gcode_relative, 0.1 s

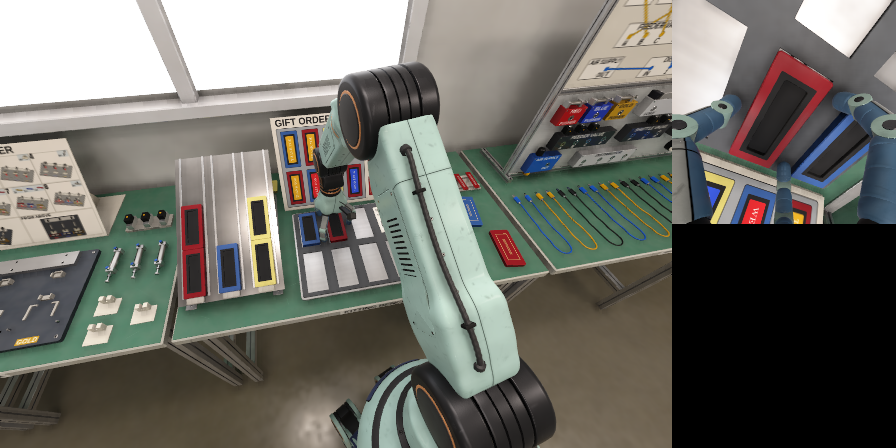R 505 -127 848, 0 0 -100, 39 92 0, 104, tips 0 -56 146, 53 31 146, -54 31 146. Base. Head -34 51. Camera 36 168 1525, 53 -35 -77, -55 -83 0

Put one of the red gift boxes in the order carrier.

G91 G1 X0.0 Y0.0 Z0.0 A0.0 B0.0 C0.0 S100.2
M100 (thumb) 0.0 0.9 -0.2
M100 (index) -2.6 -1.2 0.6
M100 (middle) 2.7 -0.7 0.6
